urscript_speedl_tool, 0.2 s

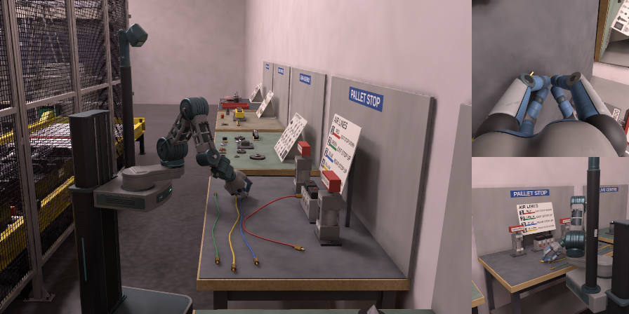R 48 639 1891, 41 65 64, 84 -54 1, 6, tips 0 -11 158, 13 0 158, 0 14 157, -18 0 158. Base. Camera 670, 0 24 97, 100 -1 0

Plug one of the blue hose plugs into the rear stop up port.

speedl(in_tool([-0.002, -0.002, 0.002, 0.00, 0.00, 0.00]), a=5)
rq_move(255)
set_thumb([0.000, 0.012, -0.005])
set_index([-0.014, 0.000, -0.002])
set_middle([0.000, -0.016, -0.002])
set_ring([0.000, 0.000, 0.000])
set_base([0.000, 0.000, 0.00])
